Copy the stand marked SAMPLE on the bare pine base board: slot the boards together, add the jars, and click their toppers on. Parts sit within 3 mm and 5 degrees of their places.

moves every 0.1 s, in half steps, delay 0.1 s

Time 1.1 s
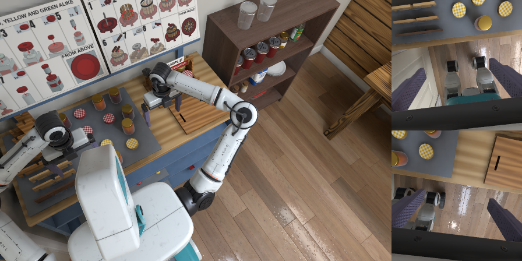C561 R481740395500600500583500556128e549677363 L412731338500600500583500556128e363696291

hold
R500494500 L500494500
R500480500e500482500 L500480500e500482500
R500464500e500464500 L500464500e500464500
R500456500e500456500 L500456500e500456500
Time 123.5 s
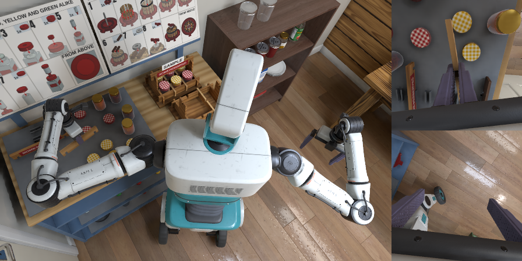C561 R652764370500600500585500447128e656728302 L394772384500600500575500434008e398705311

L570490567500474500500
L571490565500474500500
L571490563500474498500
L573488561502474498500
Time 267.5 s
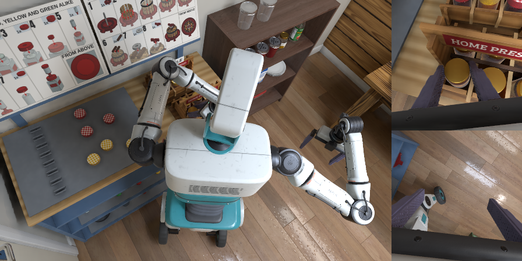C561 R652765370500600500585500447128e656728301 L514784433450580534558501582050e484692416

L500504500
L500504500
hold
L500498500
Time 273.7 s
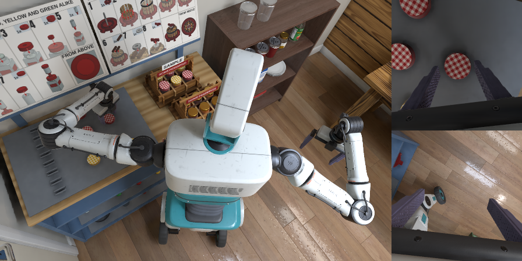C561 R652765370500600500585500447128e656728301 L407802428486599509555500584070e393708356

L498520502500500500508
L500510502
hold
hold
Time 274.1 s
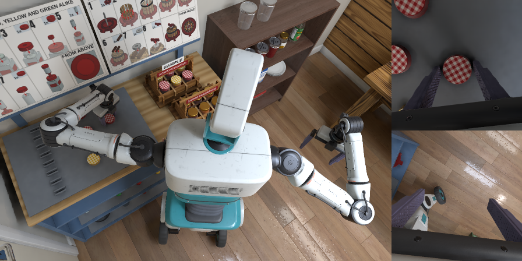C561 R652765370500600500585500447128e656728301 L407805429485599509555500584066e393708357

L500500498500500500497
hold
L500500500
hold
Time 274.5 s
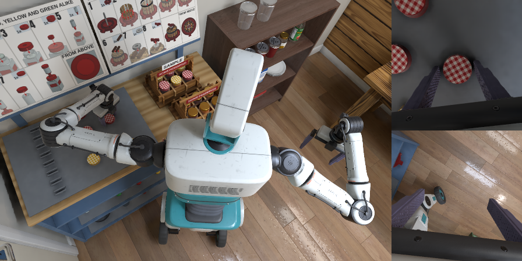C561 R652765370500600500585500447128e656728301 L407805428485599509555500584063e393708357

L500500500500500500497
hold
L500500500500500500497
hold
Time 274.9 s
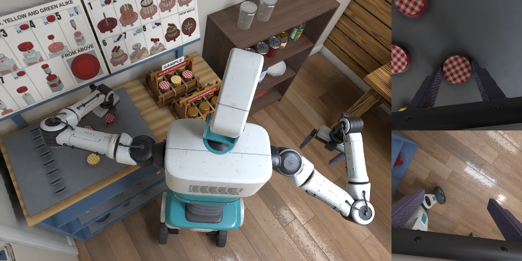C561 R652765370500600500585500447128e656728301 L407805429485598509555500584057e393708357

L500500500500500500497
hold
hold
L500500500500500500496
L500500500500500500508
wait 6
L504478499500500500490
L515456494
L540444489500504500500
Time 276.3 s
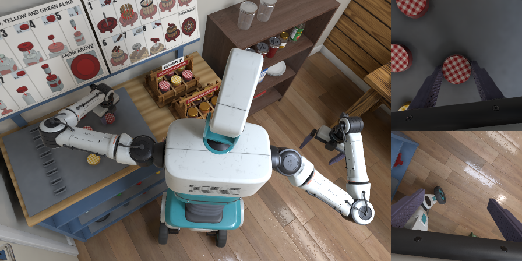C561 R652765370500600500585500447128e656728301 L408800428486598510555500584057e393708355

L564444488500510500500
L582454492498512500500
L593466497498510500500
L597476500498510500500
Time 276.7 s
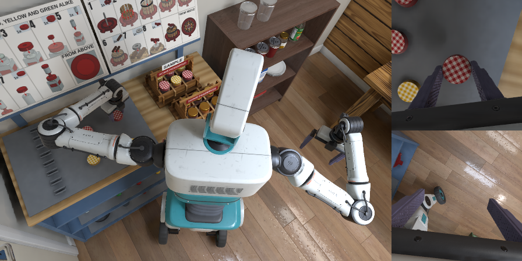C561 R652765370500600500585500447128e656728301 L425790426486598511561500579056e394707358

L597480500500510500500e517480559
L597482496500510498500
L599482494500510498500
L598484490498512498500
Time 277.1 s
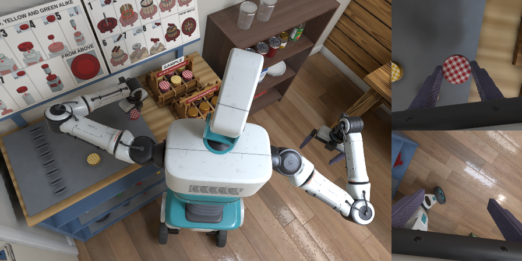C561 R652765370500600500585500447128e656727301 L447786425487598512567500574056e398703372

L596484486498512500500e534478569
L593482479500512500500
L592480471500514498500
L591480465498514498500
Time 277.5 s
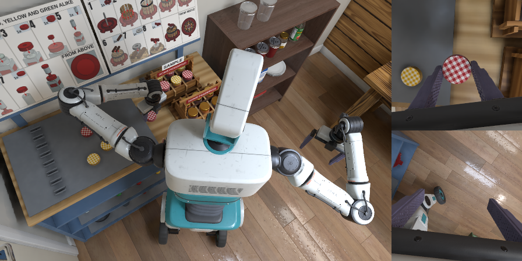C561 R652765370500600500585500447128e656728302 L467782421488598513574500568056e407699387

L591484461498514498500e558478566
L595486465500514498500
L596486472500514498500
L596490486498516500500
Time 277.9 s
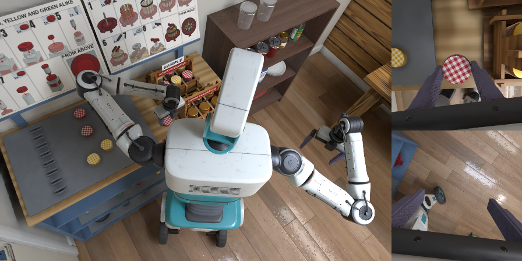C561 R652765370500600500585500447128e656727301 L488778413489598514580500559056e422694402

L595494502498518500500e590488557
L595496516500518498500
L594496526500518498500
L590498537500518498500
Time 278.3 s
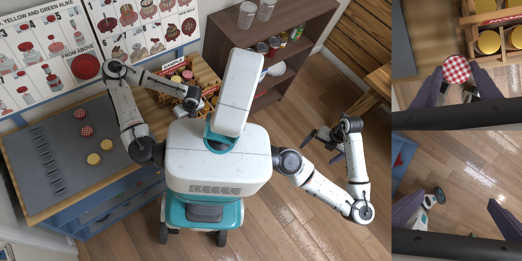C561 R652765370500600500585500447128e656727301 L509777415491599514588501548056e443693413

L587500547500520498500
L581498558502522498500e567502516
L577498566502522498500
L572500571502522498500
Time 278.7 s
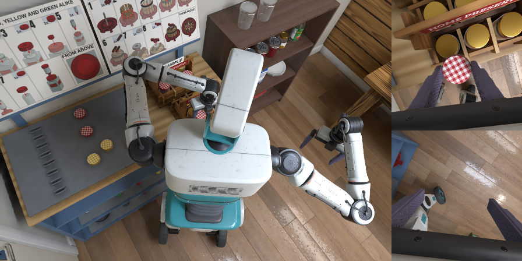C561 R652765370500600500585500447128e656728302 L529777429494599515595501532056e458694417

L567504575502520498500
L563508580502516498500
L554508581502512498500e556514503
L538508565
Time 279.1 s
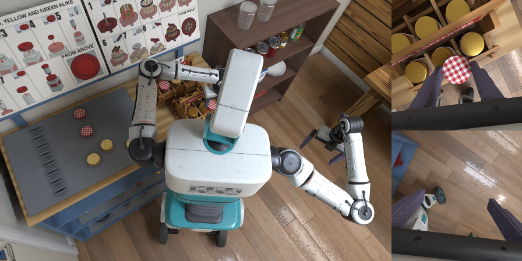C561 R652765370500600500585500447128e656728302 L541778443495599516598501522056e472698419

L523504545502504498500
L511502528
L506502517
hold
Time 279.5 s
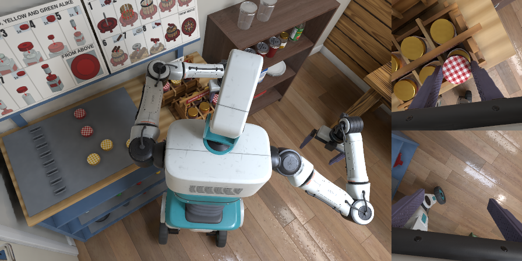C561 R652765370500600500585500447128e656728302 L545779450496599516598500520056e476700419

L500500504
hold
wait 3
L500502502
L501504506
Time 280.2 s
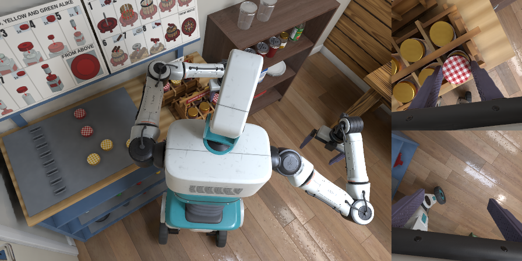C561 R652765370500600500585500447128e656728302 L545779451496599517598500520056e476700419

L503506508
L503508508
L501510504
L500510500
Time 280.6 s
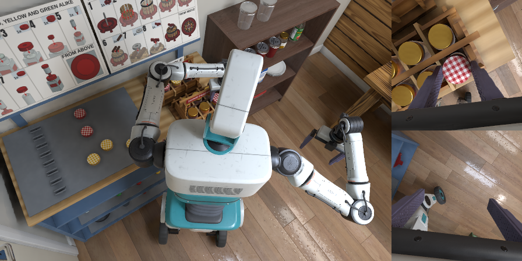C561 R652765370500600500585500447128e656728302 L546781452496599517598500520056e477701419

L500510500
L500508500
L500508500
L500506500
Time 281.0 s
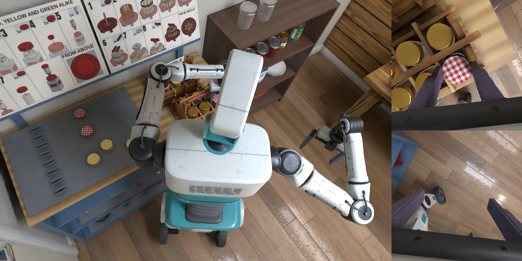C561 R652765370500600500585500447128e656728302 L546783452496599517598500520056e477702419

L500506500
L500506500
L500508500
L500508500
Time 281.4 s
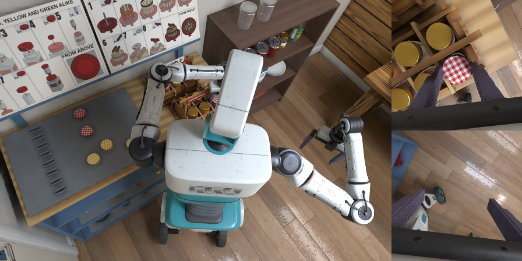C561 R652765370500600500585500447128e656728302 L546784452496599517598500520056e478703419

L500506498
L500506498
L500506498
L500506498
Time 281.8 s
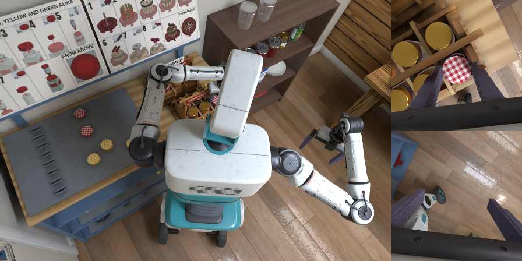C561 R652765370500600500585500447128e656728302 L546786452496598517598500520056e478704419

hold
hold
L500498498
L500494498
L500492500
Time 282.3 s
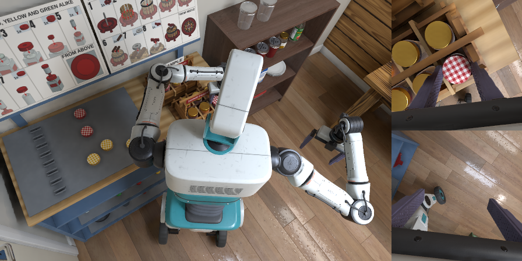C561 R652765370500600500585500447128e656728302 L546786452496599516598500520056e478704419

hold
L500496502
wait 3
L498498500
L498498502
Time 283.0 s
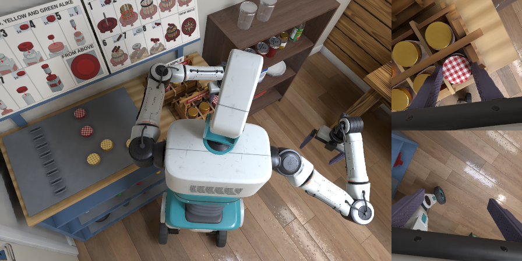C561 R652765370500600500585500447128e656728302 L545785452496599517598500520056e477704419

L498500502
L500504500
L500504498
L500502498
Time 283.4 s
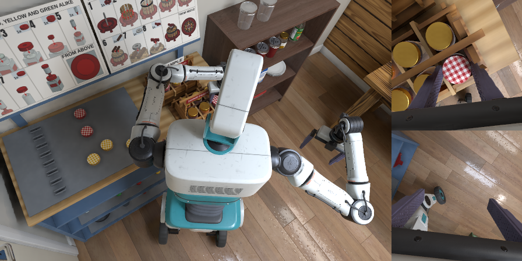C561 R652765370500600500585500447128e656728302 L545786452496599517598500520056e477704419

L500502500
hold
L502502500
hold
hold
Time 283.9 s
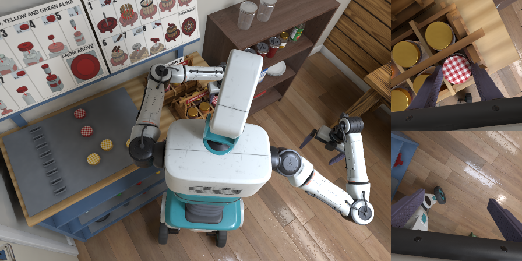C561 R652765370500600500585500447128e656728302 L545786452496599517598500520056e478704419

L500500500500502500515
L500496498500502500504
L500482496500500500500e500484500
L501468494
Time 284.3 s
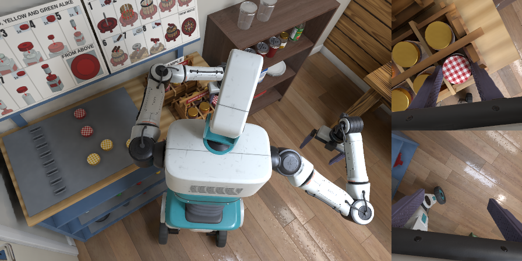C561 R652765370500600500585500447128e656728301 L545785452496599517598501520056e477703419

L502460484
L501466476
L502478482
hold
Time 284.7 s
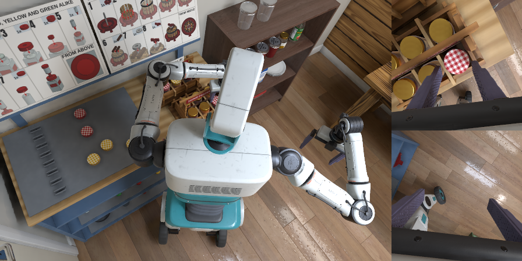C561 R652765370500600500585500447128e656727301 L546777448496598517598500520060e476699419

hold
hold
L500500500
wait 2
L486498482500498500500
L470496462498494500500
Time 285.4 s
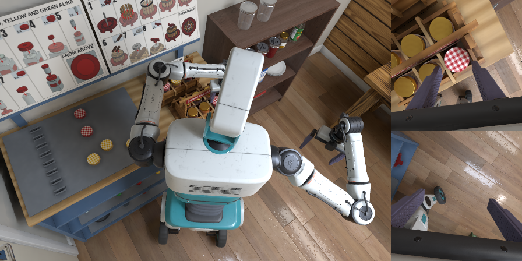C561 R652765370500600500585500447128e656727301 L546777447496599517598500520060e475698419

L451494444498492500500e446482497
L438494430496490500500
L428494427496488500500
L422494430494488499500
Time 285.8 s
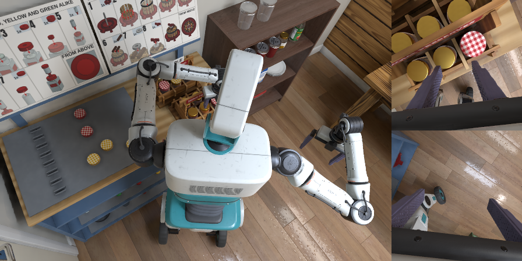C561 R652765370500600500585500447128e656728302 L534776434496599515596500526060e461695418

L417498437494488499500e419490484
L414500445494488499500
L412502449492490499500
L409502451492490499500
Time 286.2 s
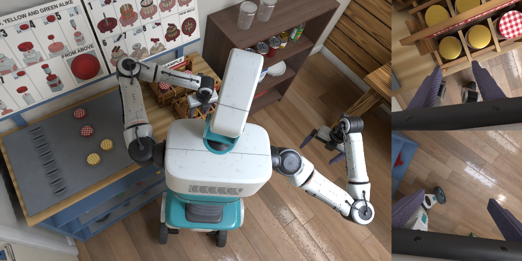C561 R652765370500600500585500447128e656728301 L516776421496599512594499535060e442694413

L407502456492488499500e407500454
L406502464494488499503
L404506480500490502500
L402512498505492505505
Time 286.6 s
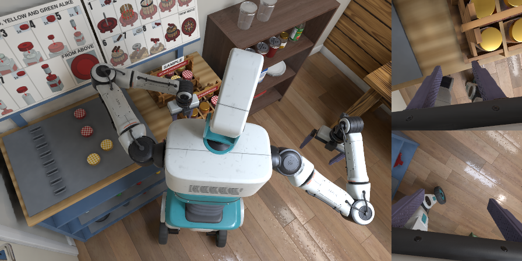C561 R652765370500600500585500447128e656728301 L495776413497600508591499542061e421695401

L401514518505494507500
L401514532507494507503
L403516536507494507500e444512431
L405516537507494505500
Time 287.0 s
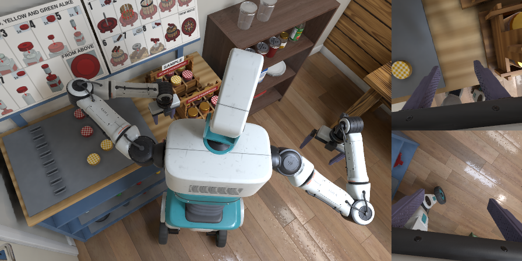C561 R652765370500600500585500447128e656728301 L471780418493599513588500547068e406699386

L405512535509494505500
L402514526509494507500
L399516516511494509500
L396514507513494510505
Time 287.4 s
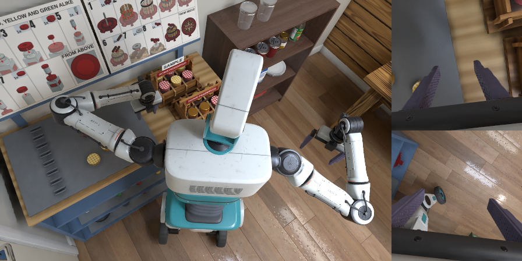C561 R652765370500600500585500447128e656728302 L452782424489598519586500550068e397704369

L397514499513494510500
L400514496513494510500
L400514494513494510500
L400514494513494510497
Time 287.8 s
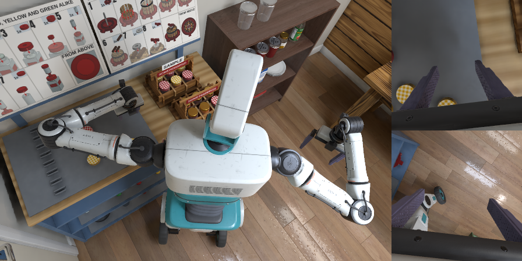C561 R652765370500600500585500447128e656728302 L430786424482594527584500554073e392710348

L400516496513494510500
L399516500513496510500
L397514499511496507500e508512436
L399514502511496507500
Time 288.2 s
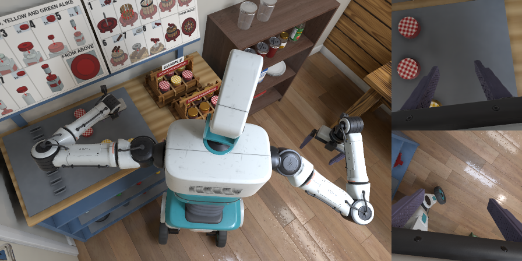C561 R652765370500600500585500447128e656728302 L408789424475590535582500557070e393712332

L401512506511496509500
L400512510509496509500e505506474
L401514520509496507500
L408520527507496505500
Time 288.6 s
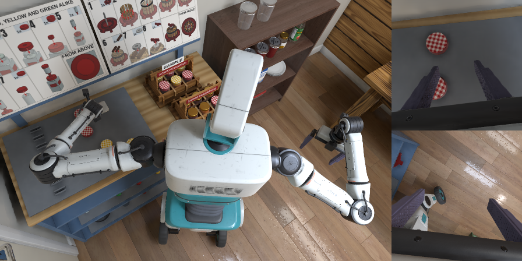C561 R652765370500600500585500447128e656728301 L386792425469586541580501559070e393713327

L435522524504498502500
L463516520
L480510514
L487508510
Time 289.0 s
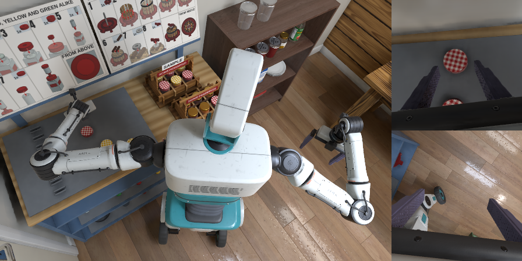C561 R652765370500600500585500447128e656728301 L373796430467584543580500560070e393712331

hold
hold
hold
hold
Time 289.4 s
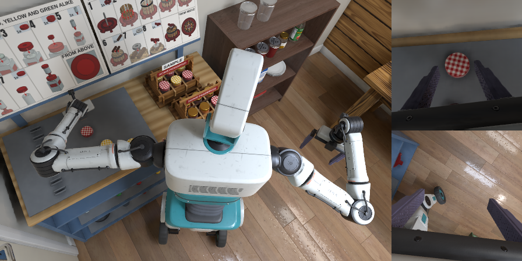C561 R652765370500600500585500447128e656728301 L372797431467584543580500560070e393712332

L498508504
L495516507502498500500
L492522513502496500500
L488526515500496502497
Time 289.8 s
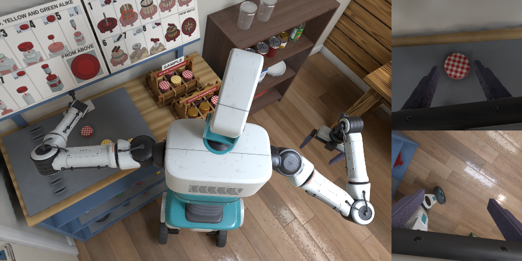C561 R652765370500600500585500447128e656728301 L370800433467584543579500562070e392712335

L490524513500498502508
L493518507500498500500
L496510503500498500497
hold
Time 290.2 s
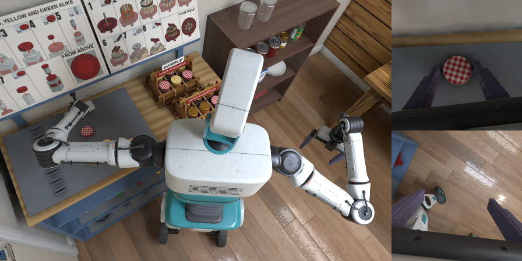C561 R652765370500600500585500447128e656728301 L369804435465584542578501563067e392711340

hold
L500498500500500500508
hold
L500500500500500500497
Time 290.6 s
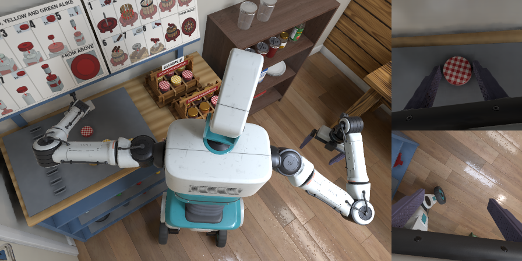C561 R652765370500600500585500447128e656728301 L369804435465584542578501563064e392711340

hold
hold
hold
L500500500500500500497
hold
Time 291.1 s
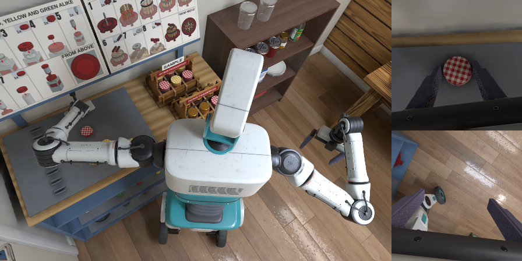C561 R652765370500600500585500447128e656728301 L369804435465584542578501563058e392711340

L500500500500500500497
hold
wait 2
L509482493500500500490
L522466485500500498490
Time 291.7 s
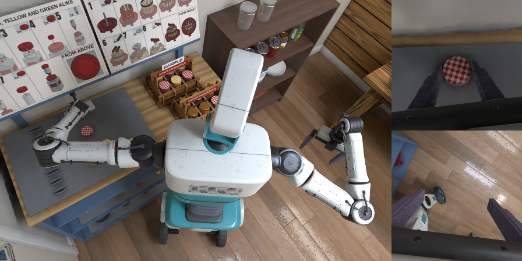C561 R652765370500600500585500447128e656728301 L369802434465584542578501563057e392711339

L548458474500500498490
L572460469498500500500
L588466475496500500500
L597476484496500498500
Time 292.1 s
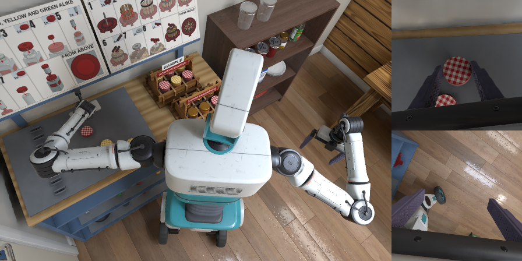C561 R652765370500600500585500447128e656728301 L384794428466584541578501563056e393712331

L602482490496500498500
L603482497496498498500
L602484506494498497500
L601488518
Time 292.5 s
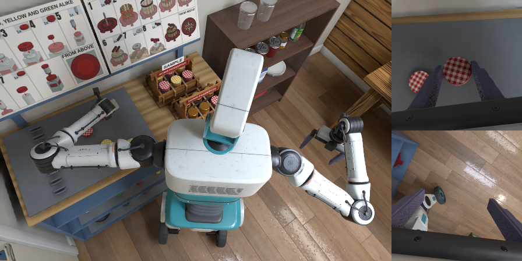C561 R652765370500600500585500447128e656728301 L406789427467586539577501564056e392710339

L600490524497498496500
L598490524497498496500
Re500500502 L596492524497498496500e519482605
L596492524497498496500
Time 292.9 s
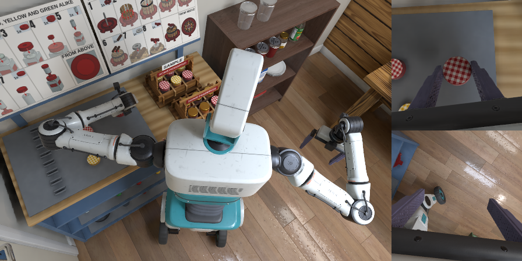C561 R652765370500600500585500447128e656728302 L428787432468588536576501565056e394708361

L596488520
L599488510496498498500
L602490503495498495500e551484595
L603492497495500495500
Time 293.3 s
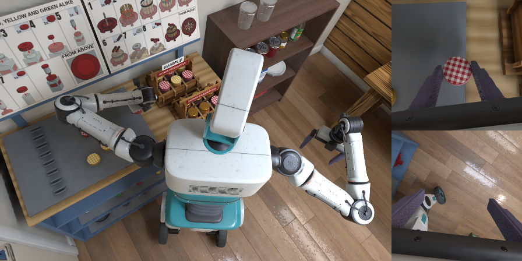C561 R652765370500600500585500447128e656728302 L450785435469589533575501566056e404704383

L600490488495500495500
L599490478495498493500
L595488465495498493500e563490562
L588484452495500495500
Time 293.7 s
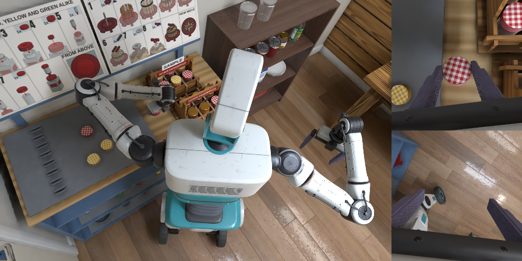C561 R652765370500600500585500447128e656728302 L471783430472591530574501567056e418703400

L581480444495500495500
L576480437
L578482437496500498500
L585486444
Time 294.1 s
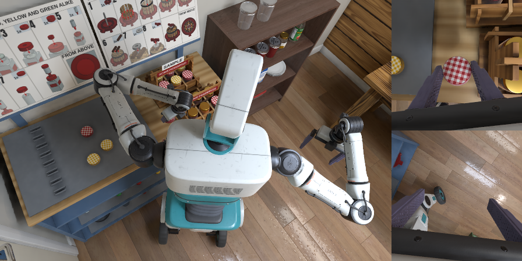C561 R652764370500600500585500447128e656728302 L489778417474593527574501567056e434701410

L592488471502494500500e613494546
L596490504505490505500
L593496530507488509500e628472524
L585502545509486509500
